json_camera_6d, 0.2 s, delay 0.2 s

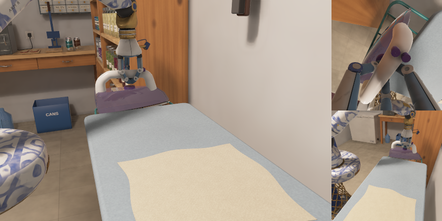R -127 -108 1014, 2 94 33, 32 31 -89, 1, tips 0 -16 143, 5 0 144, -5 -1 144. Camera 1195, -3 -94 -33
{"arm": {"position": [-0.127, -0.108, 1.014], "rotation": [0.947, -0.124, 0.297, 0.321, 0.311, -0.894], "gripper": 0.001, "thumb": [0.000, -0.016, 0.143], "index": [0.005, 0.000, 0.144], "middle": [-0.005, -0.001, 0.144]}}

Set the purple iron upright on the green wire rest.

{"arm": {"position": [-0.127, -0.104, 1.016], "rotation": [0.947, -0.125, 0.296, 0.321, 0.311, -0.894], "gripper": 0.003, "thumb": [0.000, -0.013, 0.142], "index": [-0.005, -0.003, 0.138], "middle": [0.005, -0.002, 0.138]}}
